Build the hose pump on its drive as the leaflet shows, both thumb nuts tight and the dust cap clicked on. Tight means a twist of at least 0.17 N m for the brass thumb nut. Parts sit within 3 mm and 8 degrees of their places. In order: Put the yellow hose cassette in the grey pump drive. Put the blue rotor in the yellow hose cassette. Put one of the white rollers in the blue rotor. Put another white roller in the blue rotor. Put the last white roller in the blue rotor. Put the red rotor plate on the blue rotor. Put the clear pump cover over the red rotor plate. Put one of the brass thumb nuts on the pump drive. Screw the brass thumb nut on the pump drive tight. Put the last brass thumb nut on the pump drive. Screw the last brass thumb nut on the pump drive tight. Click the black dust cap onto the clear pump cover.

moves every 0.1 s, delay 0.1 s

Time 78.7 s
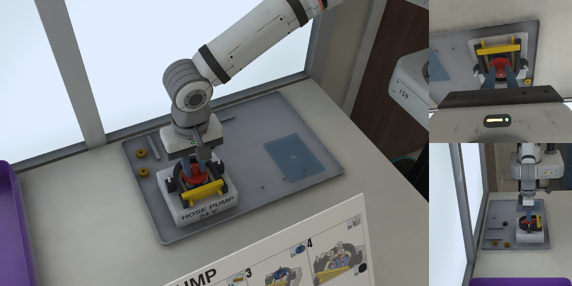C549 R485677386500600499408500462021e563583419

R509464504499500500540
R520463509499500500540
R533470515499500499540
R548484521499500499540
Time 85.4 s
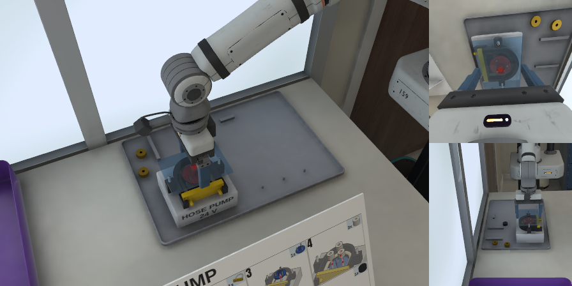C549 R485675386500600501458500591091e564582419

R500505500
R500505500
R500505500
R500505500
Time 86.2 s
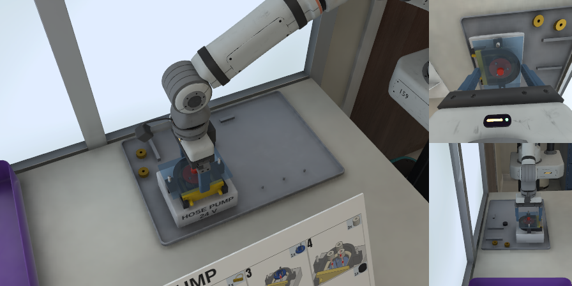C549 R485679385500600501458500591091e563583419

R500500500500500500508
hold
R500500501
hold
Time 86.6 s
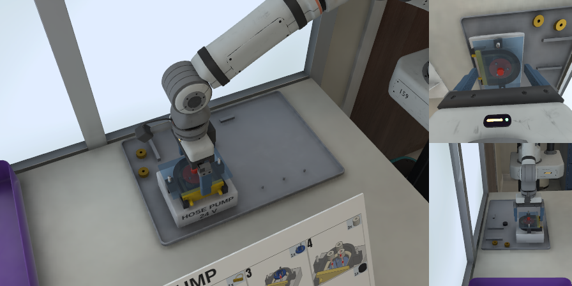C549 R485679385500600501458499591100e563584419

hold
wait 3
R500493500
R498487502500500500460
R489484509499500501460
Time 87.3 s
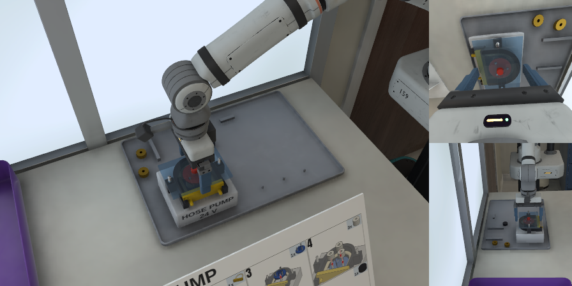C549 R485678386501600501458500591099e563583419

R479487518499501502460
R467492528499501503460
R458498534498501504460
R453504540498501504460
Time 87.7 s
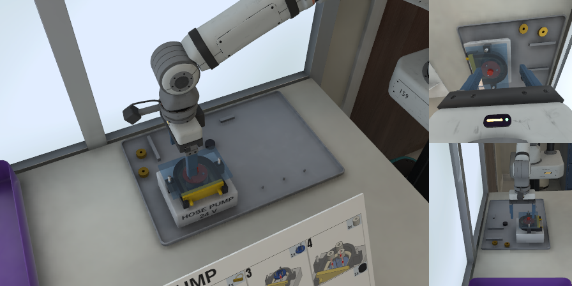C549 R477673392498600500458500591080e560585423

R452510541498501504466
R457518536498502505500
R465526529498502505500
R476529519499501505500
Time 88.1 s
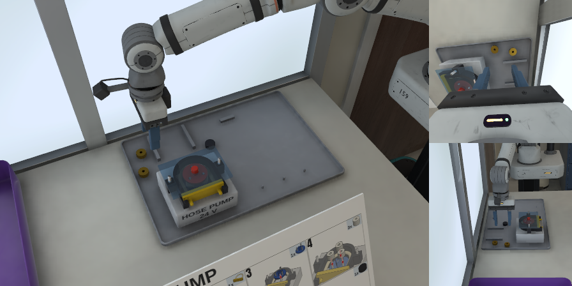C549 R458677408493600496460500592044e551600431

R486529510499501504500
R494523503
R499517501499500502500
R500509500
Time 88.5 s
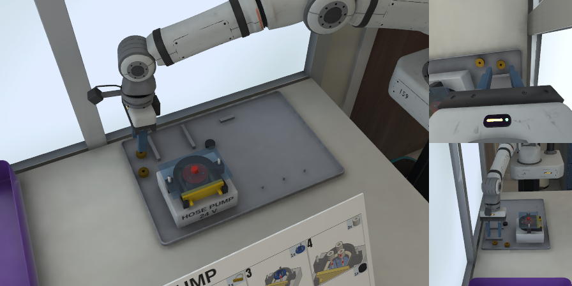C549 R451688413488599495461500592037e547611434

hold
hold
R500505500
R500510500
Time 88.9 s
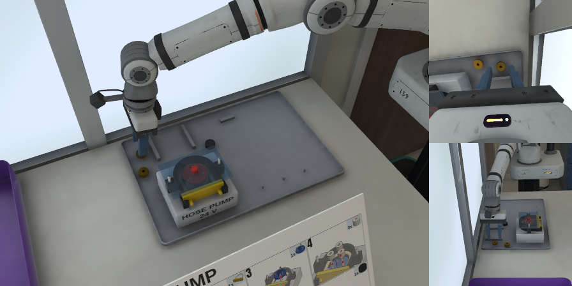C549 R451690413487599494461500592037e547610434

R500512500
R500509500
R500505500
hold
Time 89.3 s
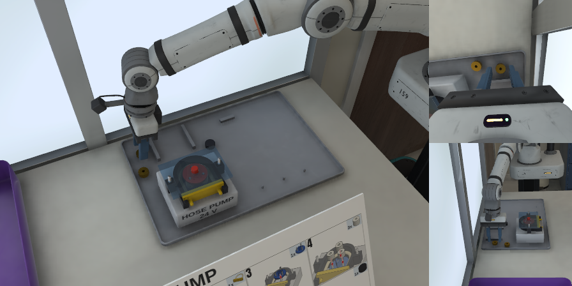C549 R451694413487599494461500592037e547613434

hold
hold
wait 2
R501501500
R501502501
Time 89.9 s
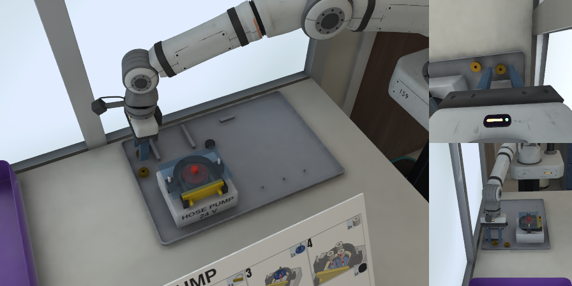C549 R451695413487599494461500592037e547613434

R500504501
R500504500
R500505500
R500504500
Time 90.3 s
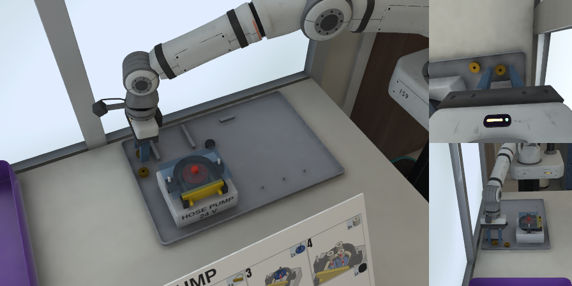C549 R451697413487599494461500592037e546614434

R500503500
hold
hold
hold
R500500500500500500480
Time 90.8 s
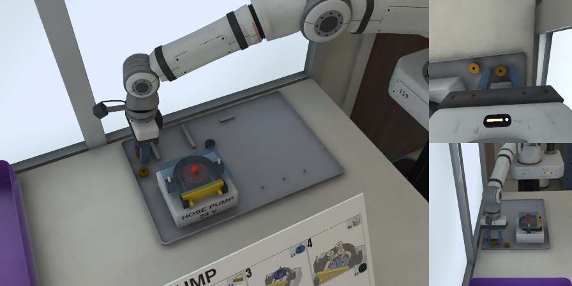C549 R451698413487599494461500592037e546615434

hold
hold
hold
hold
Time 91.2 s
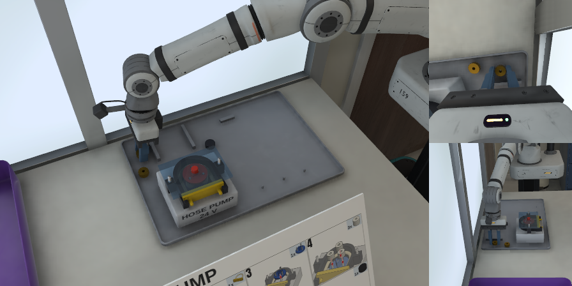C549 R451698413487599494461500592024e546615434

R501499500500500500492
hold
hold
hold
R500493501
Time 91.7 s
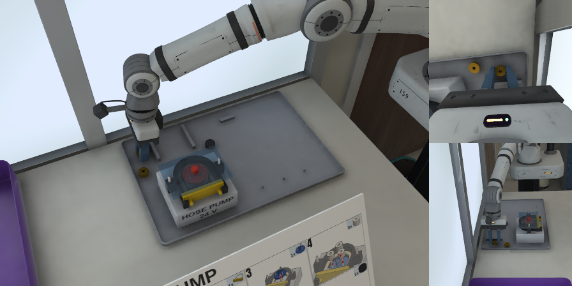C549 R451698413487599494461500592023e546614434

R500485500
R503473496
R507466490
R514461478
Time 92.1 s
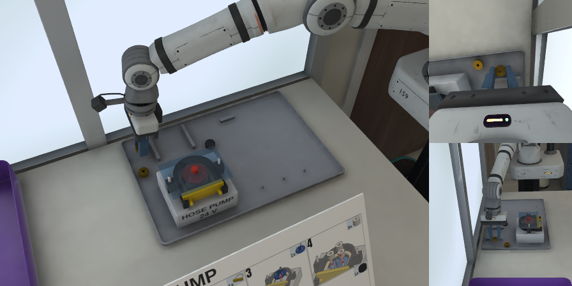C549 R452691412486599494461500592023e547611434

R521461466
R527464456
R529468454
R528475456
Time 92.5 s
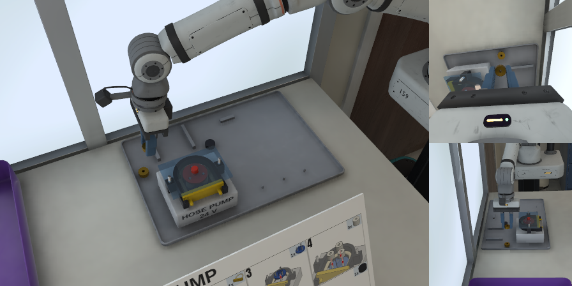C549 R461676398486599494461500592023e553596428

R525481460
R521490467
R516498475
R510506485
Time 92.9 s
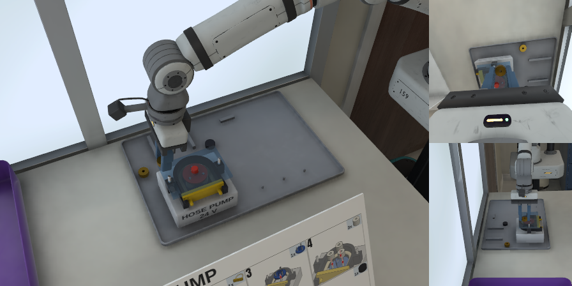C549 R470669383486599495461500592023e560586420

R504510494
R501508499
hold
hold
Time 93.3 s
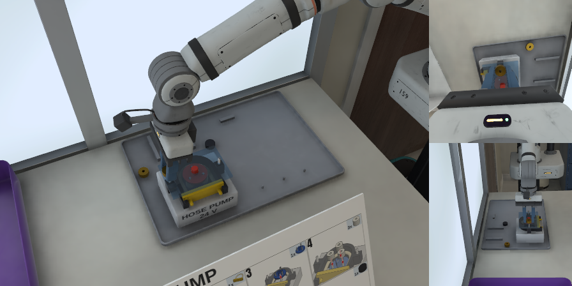C549 R472672380487599494461500592023e561586418

hold
R500500500
R500502500
R501503500
R501504500
hold
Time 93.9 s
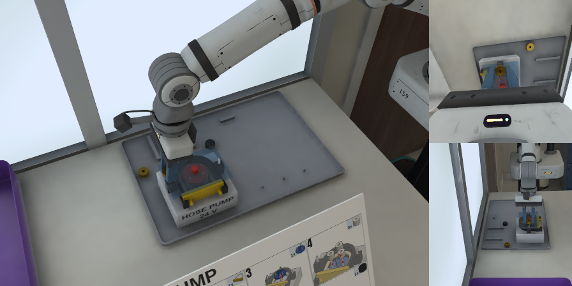C549 R472673380487599494461500592023e561587418

R500502500
R500503500
R500505500
R500505500
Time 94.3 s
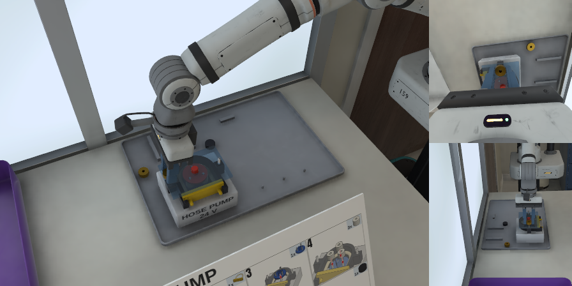C549 R472674380487599494461500592023e561587418

R500504500
R500502500
R500499500
hold
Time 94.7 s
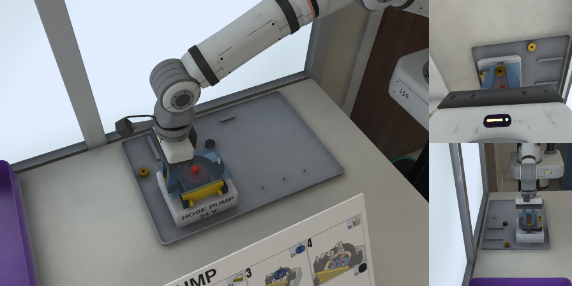C549 R472676380487599494461500592023e561588418

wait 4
R500500500500500500514
R500500500500500500510
hold
hold
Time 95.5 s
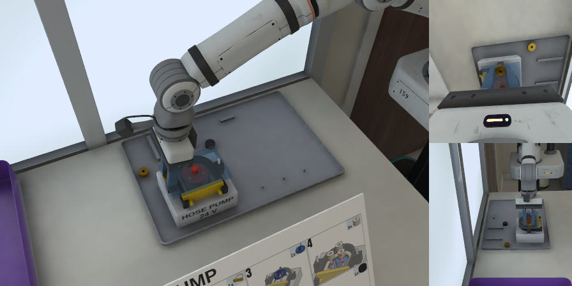C549 R472676380487599494461500592027e561588418

hold
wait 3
R500499500503501493500
R500499500506501487500
R500501500505500489500
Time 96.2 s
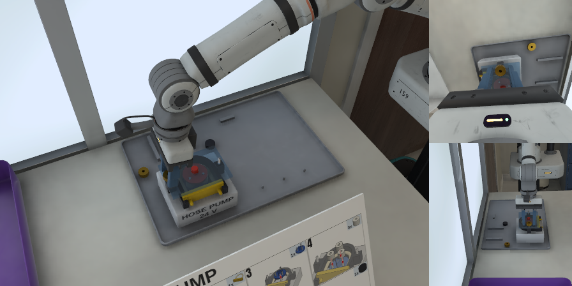C549 R472675380490599496462500592033e560590417

hold
hold
hold
R499500499500485500500
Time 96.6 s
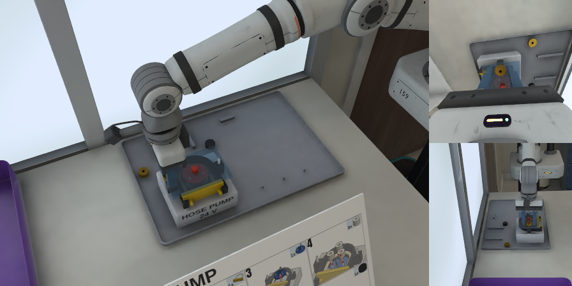C549 R472675380499600500462500592033e556599416

R500500500500468500500
R500499500500454500500
R500500500500448500500
R500500500500445500500
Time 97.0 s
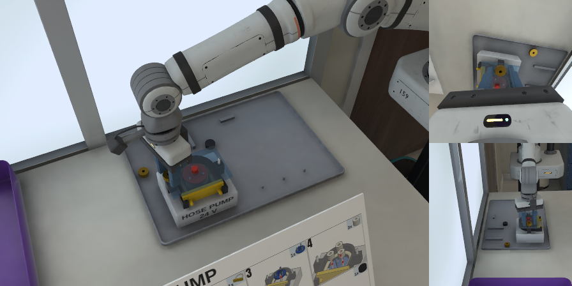C549 R472675380499600500430500572033e556599416

R501500500501444500500
R500500500501443500500
R500499500500443500500
R500500501500444500500
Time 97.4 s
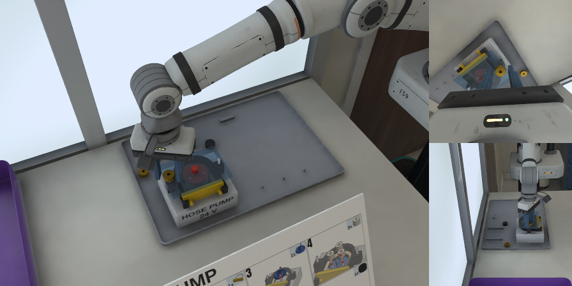C549 R472675380499600500400499501033e556600415

R501499501500444500500
R501500500500444500500
R500499500500444500500
R500500500500444500500
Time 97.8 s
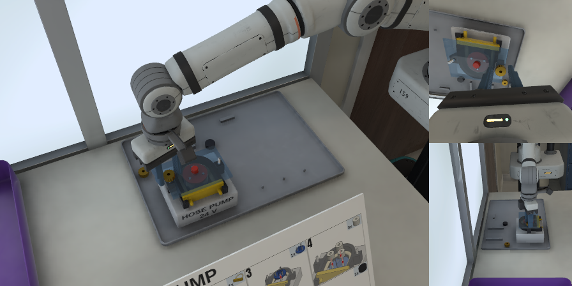C549 R473676381500600500429500430033e556599416

R500499500500445500500
R500500500500450500500
R500499500500459500483
R500500500500475500500
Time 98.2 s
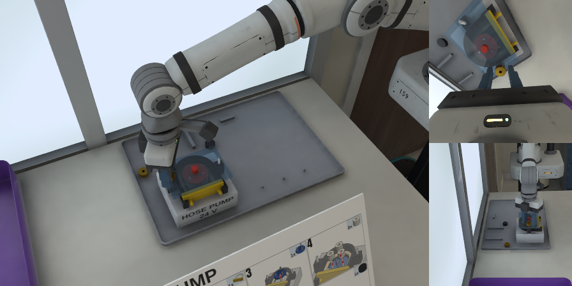C549 R472676381500600500497500400033e556599416

hold
hold
hold
R500500500500500500500
R500500500500500500492
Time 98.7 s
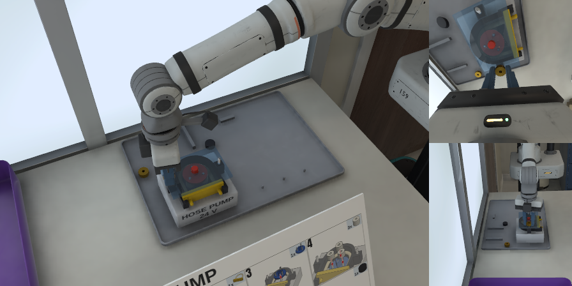C549 R472676381500600500519500402022e556599416

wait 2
R500500500500516500500
R500500500500533500500
R500500500500547500500
R500500500500553500500
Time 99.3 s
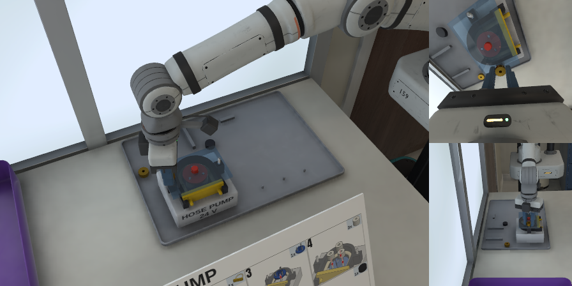C549 R472676381500600500498500400022e556599416

R500500500500557500500
R500500500500558500500
R500500500500558500500
R500500500500558500500
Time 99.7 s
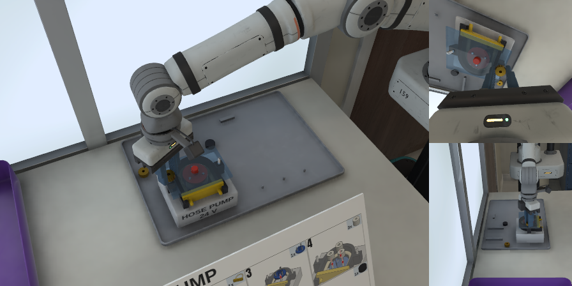C549 R473676380500600500428500430022e556600416

R500500500500558500500
R500499500500557501500
R500499500500557501500
R500499500500558500500
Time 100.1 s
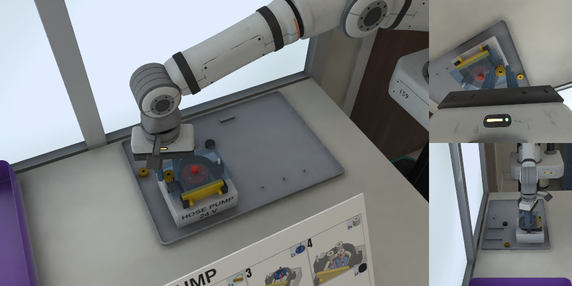C549 R472676380500600500400500504022e556599416

R500499500500558500500
R500499500500558501500
R500499500500558501500
R500499500500558500500
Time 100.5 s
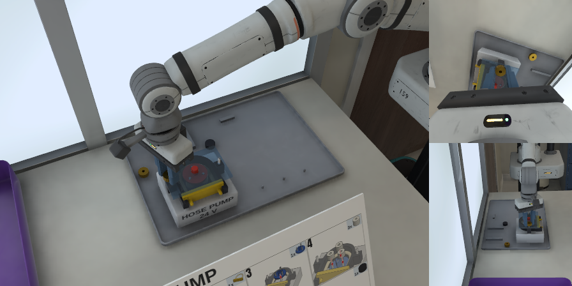C549 R472676380499600500434500576022e556599416

R500499500500558500500
R500499500500558500500
R500499500500558500500
R500499500500558500500
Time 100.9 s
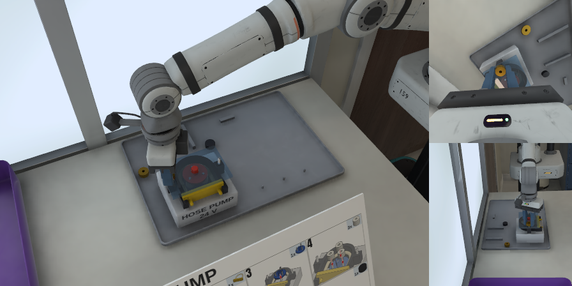C549 R472676380500600500510500599022e556600416

R500499500500558500500
R500499500500558500500
R500499500500558500500
R500499500500558500500
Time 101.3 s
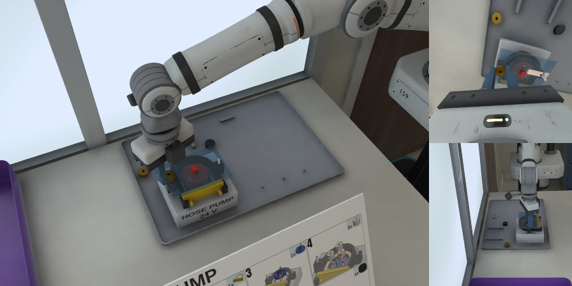C549 R471676380500600501580500561022e556600416

R500499500501557500500
R500499500501557500500
R500499500500558500500
R500499500500557501500
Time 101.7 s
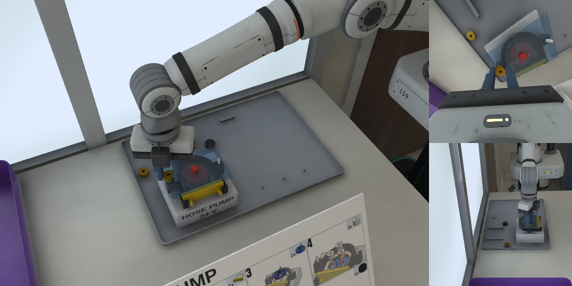C549 R471676381501600501599499484022e556600415

R500499500500551501500
R500499500500542500515
R500499500500526500511
hold
